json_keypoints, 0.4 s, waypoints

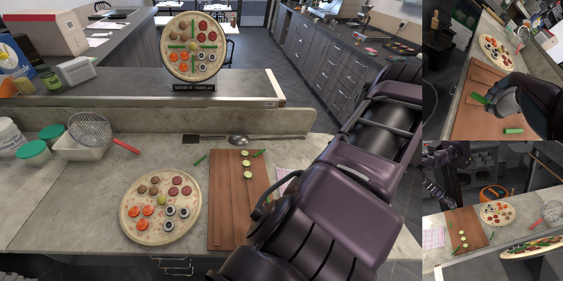R 119 -315 66, 0 0 -100, 97 25 0, 6, tips 12 28 104, 21 45 105, 5 48 105, -8 34 48, -18 34 44. Base. Head -48 44. Camera 103 -65 629, 48 -53 -70, -75 -67 0
{"arm": {"points": [119.4, -314.7, 186.0, 107.0, -318.2, 66.0, 131.7, -311.8, 66.0], "thumb": [12.0, 28.4, 104.2], "index": [20.9, 45.2, 105.2], "middle": [5.1, 47.8, 104.9], "ring": [-8.0, 33.5, 48.4], "little": [-17.8, 33.9, 43.7]}, "base": [0.0, 0.0, 0.000], "head": [-0.843, 0.775]}

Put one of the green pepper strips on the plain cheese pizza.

{"arm": {"points": [164.8, -300.6, 188.4, 156.4, -306.2, 68.4, 173.2, -295.4, 68.4], "thumb": [13.6, 41.0, 99.8], "index": [18.6, 39.7, 103.1], "middle": [4.7, 42.9, 102.5], "ring": [-8.0, 33.6, 48.4], "little": [-17.5, 34.0, 43.5]}}
